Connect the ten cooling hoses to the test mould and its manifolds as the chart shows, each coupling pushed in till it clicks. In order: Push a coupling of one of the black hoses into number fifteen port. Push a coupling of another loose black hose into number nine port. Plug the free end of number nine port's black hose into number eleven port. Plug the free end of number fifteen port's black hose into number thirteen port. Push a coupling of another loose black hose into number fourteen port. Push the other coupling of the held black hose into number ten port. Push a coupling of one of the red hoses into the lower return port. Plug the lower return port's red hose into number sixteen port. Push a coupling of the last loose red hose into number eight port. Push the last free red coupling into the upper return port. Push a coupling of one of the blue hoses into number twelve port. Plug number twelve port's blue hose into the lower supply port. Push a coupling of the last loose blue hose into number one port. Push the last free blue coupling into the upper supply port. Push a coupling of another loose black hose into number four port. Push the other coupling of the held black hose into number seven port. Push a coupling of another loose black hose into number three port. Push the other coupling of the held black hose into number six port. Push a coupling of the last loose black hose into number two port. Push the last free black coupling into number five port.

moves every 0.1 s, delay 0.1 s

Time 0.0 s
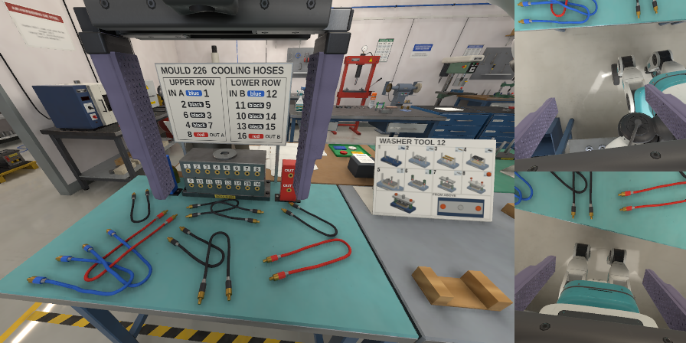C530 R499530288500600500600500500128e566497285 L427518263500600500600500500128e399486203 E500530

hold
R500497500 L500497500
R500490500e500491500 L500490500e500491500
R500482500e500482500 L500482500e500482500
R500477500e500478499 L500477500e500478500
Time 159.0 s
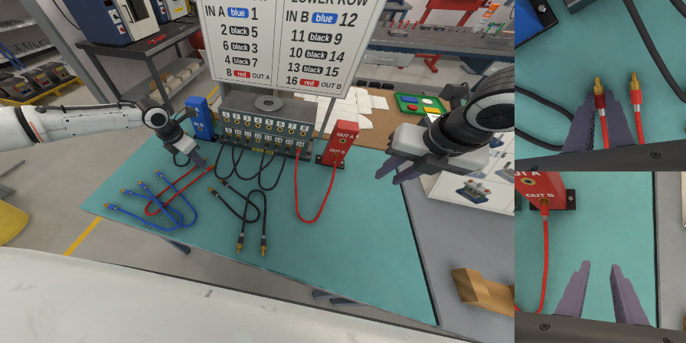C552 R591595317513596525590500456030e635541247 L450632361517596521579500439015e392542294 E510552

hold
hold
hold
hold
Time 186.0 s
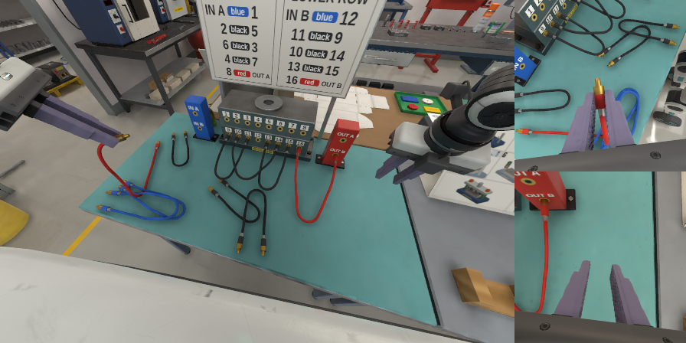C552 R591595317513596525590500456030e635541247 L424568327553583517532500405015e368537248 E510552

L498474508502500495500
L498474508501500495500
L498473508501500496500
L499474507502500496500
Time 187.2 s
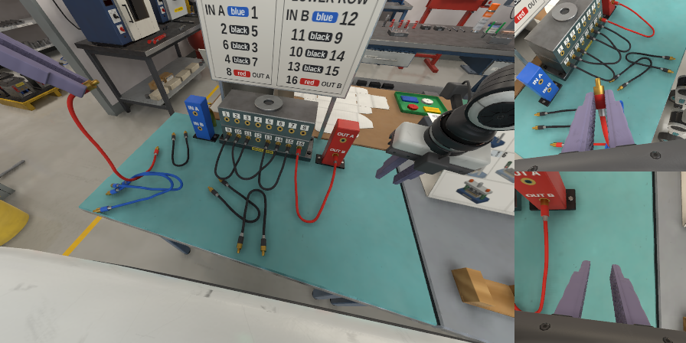C552 R591595317513596525590500456030e635541247 L422545334563575520531499405015e370535257 E510552

hold
hold
hold
hold
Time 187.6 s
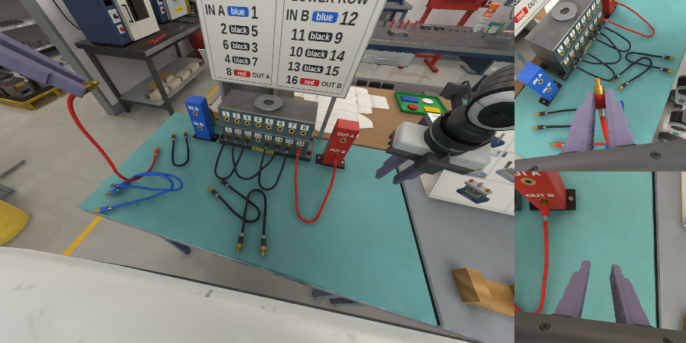C552 R591595317513596525590500456030e635541247 L422545334563575520531499405015e370535257 E510552

hold
hold
hold
hold
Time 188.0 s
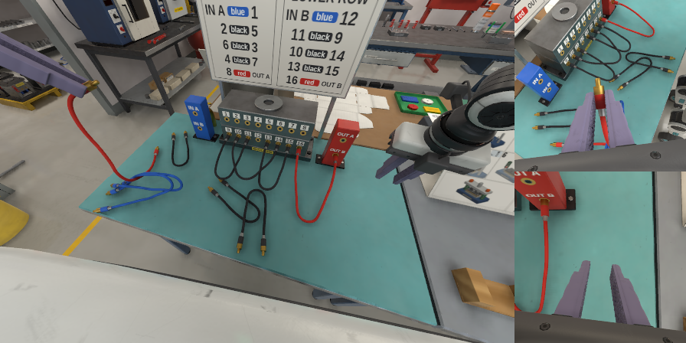C552 R591595317513596525590500456030e635541247 L422545334563575520531499405015e370535257 E510552

hold
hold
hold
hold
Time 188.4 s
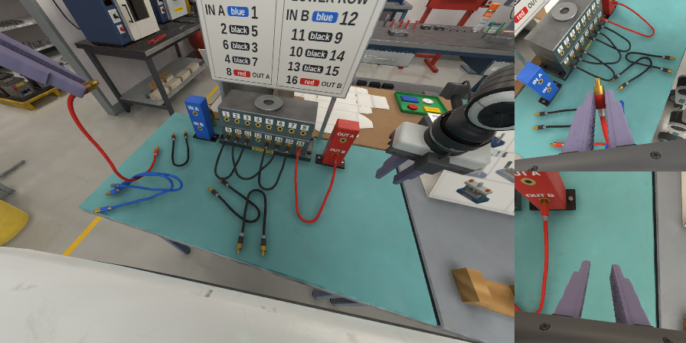C552 R591595317513596525590500456030e635541247 L422545334563575520531499405015e370535257 E510552

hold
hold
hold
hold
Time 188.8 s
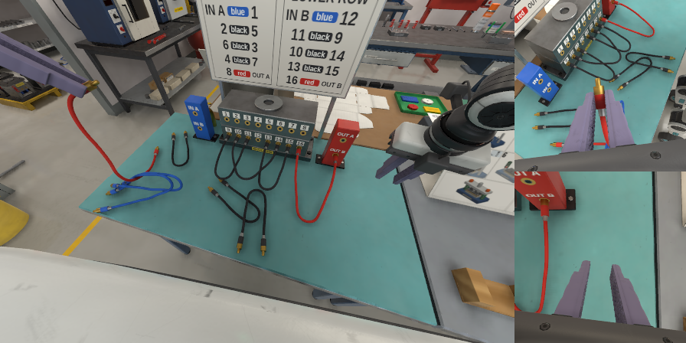C552 R591595317513596525590500456030e635541247 L422545334563575520531499405015e370535257 E510552

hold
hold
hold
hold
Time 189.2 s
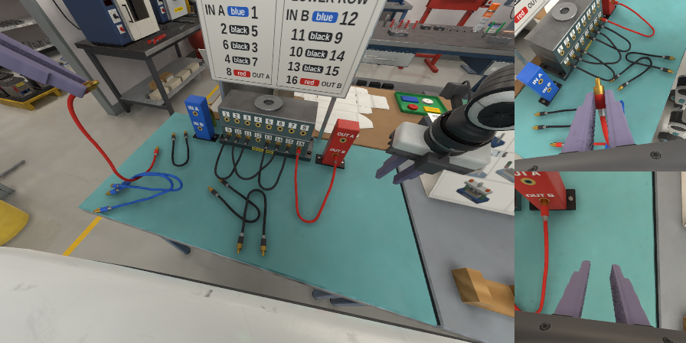C552 R591595317513596525590500456030e635541247 L422545334563575520531499405015e370535257 E510552

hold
L501498502
L502496504501500499500
L503493507501500498500
L504490510501499497500
